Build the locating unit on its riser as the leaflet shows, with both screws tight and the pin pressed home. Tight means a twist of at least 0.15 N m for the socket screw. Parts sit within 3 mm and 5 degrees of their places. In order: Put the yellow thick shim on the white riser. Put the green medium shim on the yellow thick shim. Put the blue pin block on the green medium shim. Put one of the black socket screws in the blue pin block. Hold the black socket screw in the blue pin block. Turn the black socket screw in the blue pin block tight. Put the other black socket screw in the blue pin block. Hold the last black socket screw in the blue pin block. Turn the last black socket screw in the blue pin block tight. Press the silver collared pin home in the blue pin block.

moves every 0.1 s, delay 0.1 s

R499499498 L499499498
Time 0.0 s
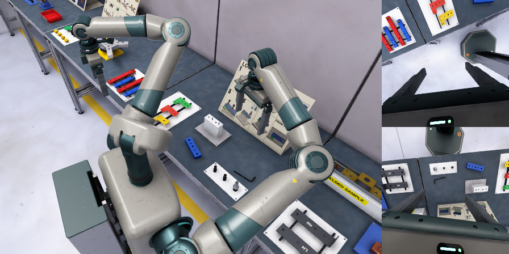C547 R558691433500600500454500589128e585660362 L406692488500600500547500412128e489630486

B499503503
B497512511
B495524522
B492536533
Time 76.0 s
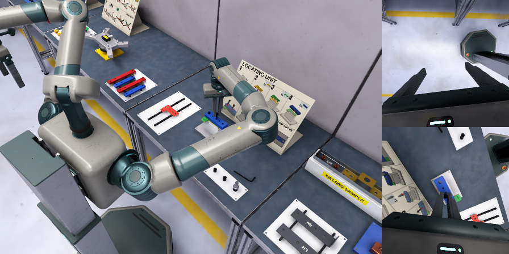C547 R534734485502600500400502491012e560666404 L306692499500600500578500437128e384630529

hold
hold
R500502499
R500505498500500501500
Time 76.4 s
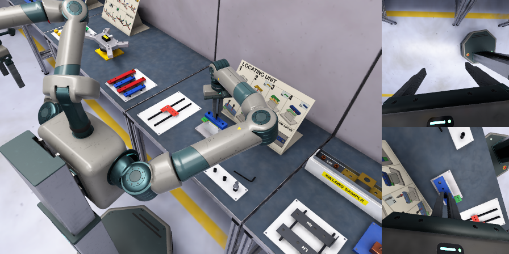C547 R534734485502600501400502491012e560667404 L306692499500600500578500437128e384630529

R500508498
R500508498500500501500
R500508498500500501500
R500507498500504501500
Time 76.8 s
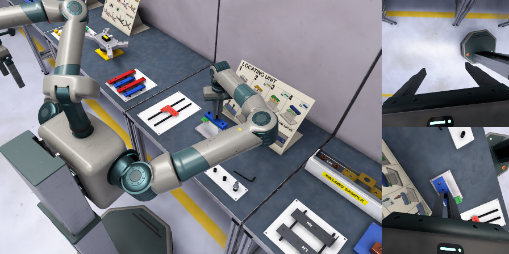C547 R534737485501600500400501491012e561669404 L306692499500600500578500437128e384630529

R500505498500523501500e500499500
R500502498500546501500e498493501
R500500498500563500500e497490501
R500500498500569500500e497490502
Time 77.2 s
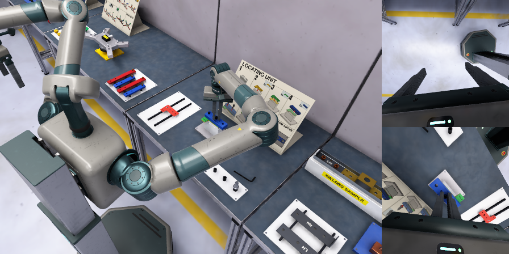C547 R533739485500600500405500532012e561667404 L306692499500600500578500437128e384630529

R501500498500571500500e496490502
R501500498500573500500e496489502
R501500498500573500500e495489502
R501501498500573500500e496489502
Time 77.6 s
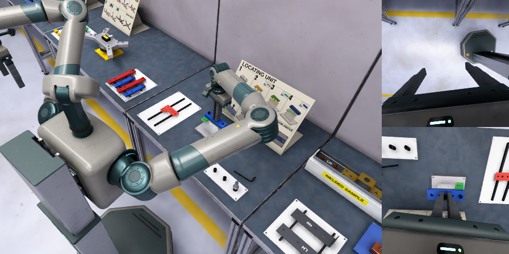C547 R533739485500600500461500592012e559663404 L306692499500600499578500437128e384630529

R502501498500572500500e495488502
R502500498500573500500e495488502
R502500497500574500500e494487502
R502500497500575500500e494487502
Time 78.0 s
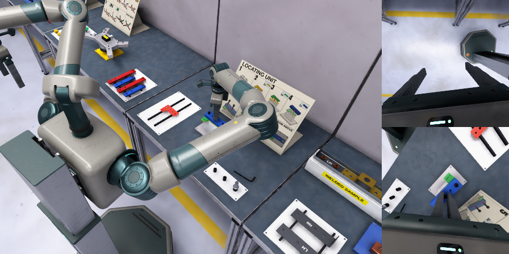C547 R533739485500600501544500590012e558659404 L306692499500600499578500437128e384630529

R502500496499575500500e493485502
R502500496499575500500e493485503
R502500496499575500500e492484503
R502500496499575500500e492484503
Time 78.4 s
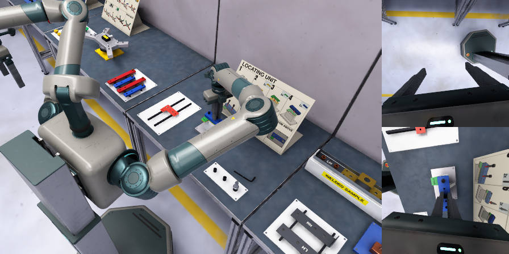C547 R533739486500600501597500523012e555653404 L306692499500600499578500437128e384630529

R501500495499574500500e490483504
R501500495499574500500e490482504
R501500495499574500500e488481505
R500500495499575500500e487481506
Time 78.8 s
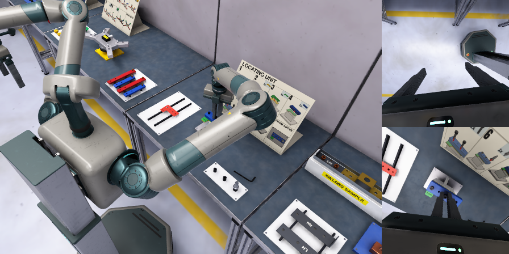C547 R534739486500600501580501440012e552647405 L306692499500600499578500437128e384630529

R500500495499575500500e486480507
R500500496499575501500e485480508
R499500496499574501500e483479509
R499500496499574501500e481479510
